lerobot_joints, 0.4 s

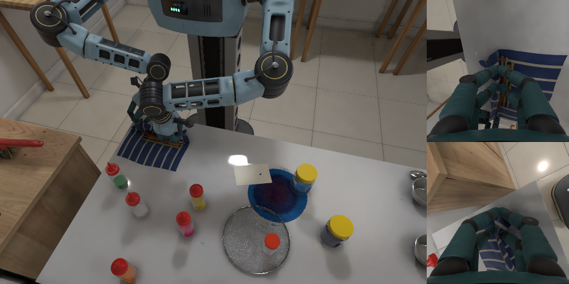R joints 82 25 -117 122 -129 98 133, 366 -140 40, 35 -39 -85, -79 36 -50, 0, tips 19 -3 132, 19 8 133, -19 3 132, -19 -11 134. L joints 67 16 -85 86 -98 92 70, 394 7 50, -26 0 -97, 97 0 -26, 0, tips 19 6 132, 19 -5 132, -19 -7 132, -19 8 132. Torso joints 667. Base. Camera 867 312 735, -56 -20 -80, -29 96 -4
{"right_j1.pos": 82.1, "right_j2.pos": 25.5, "right_j3.pos": -117.2, "right_j4.pos": 122.5, "right_j5.pos": -128.8, "right_j6.pos": 97.5, "right_j7.pos": 132.8, "right_grip.pos": 0, "right_thumb_x.pos": 18.8, "right_thumb_y.pos": -3.1, "right_thumb_z.pos": 131.9, "right_index_x.pos": 18.6, "right_index_y.pos": 7.5, "right_index_z.pos": 132.6, "right_middle_x.pos": -18.6, "right_middle_y.pos": 3.2, "right_middle_z.pos": 132.3, "right_ring_x.pos": -18.6, "right_ring_y.pos": -10.7, "right_ring_z.pos": 133.6, "left_j1.pos": 66.6, "left_j2.pos": 15.8, "left_j3.pos": -84.8, "left_j4.pos": 86.2, "left_j5.pos": -98.1, "left_j6.pos": 92.2, "left_j7.pos": 69.8, "left_grip.pos": 0, "left_thumb_x.pos": 18.6, "left_thumb_y.pos": 6.1, "left_thumb_z.pos": 131.8, "left_index_x.pos": 18.6, "left_index_y.pos": -4.7, "left_index_z.pos": 132.4, "left_middle_x.pos": -18.6, "left_middle_y.pos": -7.0, "left_middle_z.pos": 132.1, "left_ring_x.pos": -18.6, "left_ring_y.pos": 8.1, "left_ring_z.pos": 132.0, "t1.pos": 667.1, "forward.pos": 0.0, "left.pos": 0.0, "turn_left.pos": 0.0}

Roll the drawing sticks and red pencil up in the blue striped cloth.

{"right_j1.pos": 85.6, "right_j2.pos": 34.2, "right_j3.pos": -113.4, "right_j4.pos": 121.5, "right_j5.pos": -119.4, "right_j6.pos": 86.3, "right_j7.pos": 111.9, "right_grip.pos": 0, "right_thumb_x.pos": 18.8, "right_thumb_y.pos": 7.8, "right_thumb_z.pos": 126.4, "right_index_x.pos": 18.6, "right_index_y.pos": -9.3, "right_index_z.pos": 124.1, "right_middle_x.pos": -18.6, "right_middle_y.pos": -12.3, "right_middle_z.pos": 123.4, "right_ring_x.pos": -18.6, "right_ring_y.pos": 9.1, "right_ring_z.pos": 124.3, "left_j1.pos": 66.5, "left_j2.pos": 14.7, "left_j3.pos": -84.5, "left_j4.pos": 82.6, "left_j5.pos": -97.2, "left_j6.pos": 92.4, "left_j7.pos": 67.3, "left_grip.pos": 0, "left_thumb_x.pos": 18.6, "left_thumb_y.pos": -4.7, "left_thumb_z.pos": 126.8, "left_index_x.pos": 18.6, "left_index_y.pos": 10.8, "left_index_z.pos": 124.5, "left_middle_x.pos": -18.6, "left_middle_y.pos": 9.3, "left_middle_z.pos": 124.2, "left_ring_x.pos": -18.6, "left_ring_y.pos": -6.6, "left_ring_z.pos": 125.2, "t1.pos": 667.1, "forward.pos": -0.1, "left.pos": -0.2, "turn_left.pos": 0.0}
